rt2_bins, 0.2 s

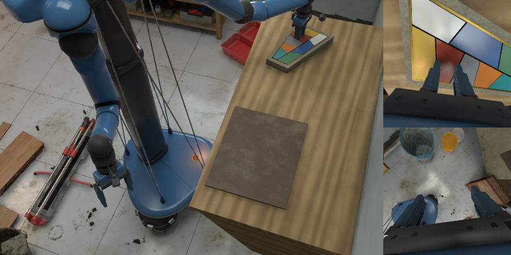R 347 -399 199, 27 -18 -95, -8 -98 17, 94. L 246 735 56, 0 0 -100, 16 -99 0, 30. Base. Camera 1039 -545 1511, -45 33 -83, 68 72 -8

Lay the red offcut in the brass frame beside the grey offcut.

0 128 128 128 128 128 128 0 133 122 143 137 125 124 255 128 128 128
